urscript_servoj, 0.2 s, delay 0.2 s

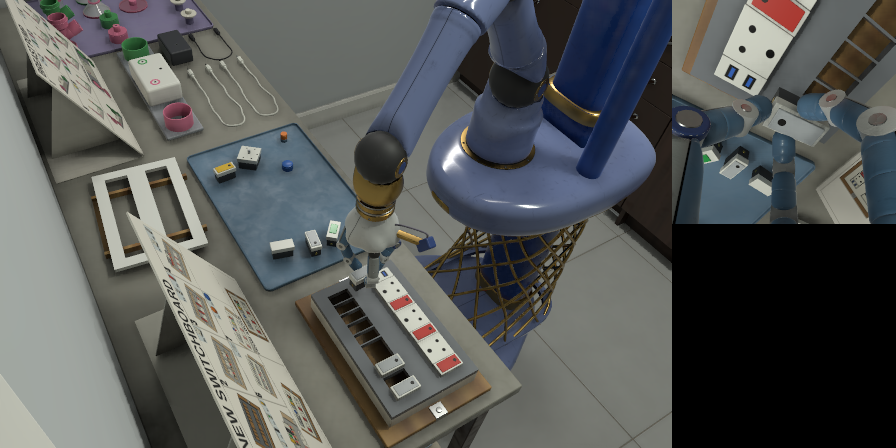R joints -16 29 7 99 -3 52 21, 499 174 118, -1 1 -100, 100 6 -1, 22, tips 0 -18 146, 17 10 146, -16 9 146. Torso joints 523. Base. Camera 891 678 927, -36 -57 -74, -87 49 5
servoj([-0.2782, 0.5120, 0.1193, 1.7241, -0.0542, 0.9130, 0.3594])
rq_move(216)
set_thumb([0.000, -0.018, 0.146])
set_index([0.017, 0.010, 0.146])
set_middle([-0.016, 0.009, 0.146])
set_torso([0.523])
set_base([0.000, 0.000, 0.0000])

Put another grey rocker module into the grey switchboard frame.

servoj([-0.4081, 0.6265, 0.1193, 1.5285, -0.0658, 0.9886, 0.5123])
rq_move(242)
set_thumb([0.000, -0.013, 0.143])
set_index([0.009, 0.005, 0.142])
set_middle([-0.007, 0.006, 0.142])
set_base([0.000, 0.000, 0.0002])
